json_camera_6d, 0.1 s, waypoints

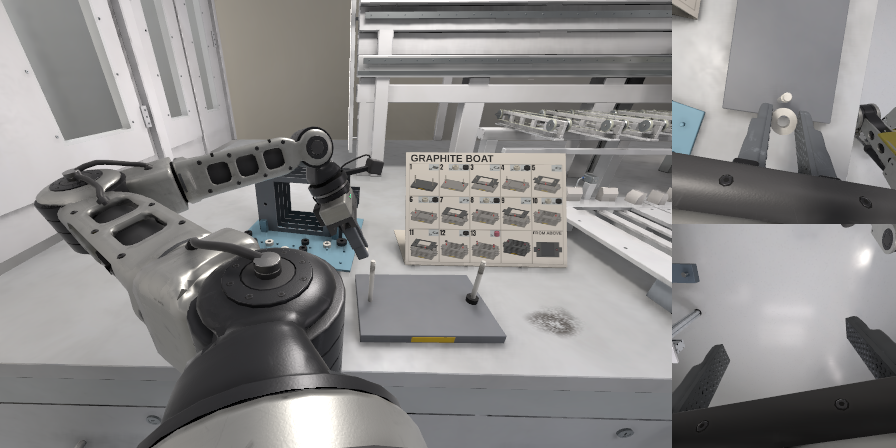R 244 492 -422, 0 88 47, -23 -45 86, 110. L 48 46 521, 44 81 40, -6 47 -88, 23. Base. Head 77 28. Camera 1262, 0 -88 -47
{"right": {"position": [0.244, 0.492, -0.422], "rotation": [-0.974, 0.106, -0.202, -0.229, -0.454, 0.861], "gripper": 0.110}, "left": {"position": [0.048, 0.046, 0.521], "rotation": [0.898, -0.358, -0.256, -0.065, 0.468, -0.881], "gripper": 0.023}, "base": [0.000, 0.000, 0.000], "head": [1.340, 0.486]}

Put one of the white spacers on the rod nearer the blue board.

{"right": {"position": [0.243, 0.492, -0.422], "rotation": [-0.974, 0.106, -0.202, -0.228, -0.454, 0.861], "gripper": 0.110}, "left": {"position": [0.052, 0.046, 0.521], "rotation": [0.898, -0.359, -0.256, -0.064, 0.468, -0.881], "gripper": 0.000}, "base": [0.000, 0.000, 0.000], "head": [1.338, 0.486]}
